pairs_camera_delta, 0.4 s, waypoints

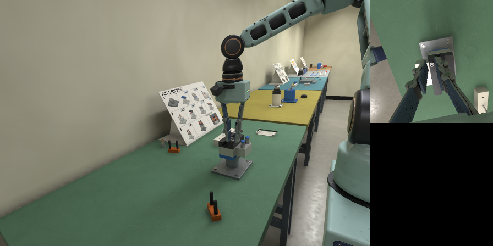R 162 43 671, 8 95 30, -85 -9 52, 18. Base. Camera 400, -8 -95 -30

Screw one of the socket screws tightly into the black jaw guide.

position x=-1 y=+0 z=+1 rotation rx=-2.7 ry=-32.5 rz=-10.0 grip=-1 | base forward=+0 left=+0 turn_left=+0.0
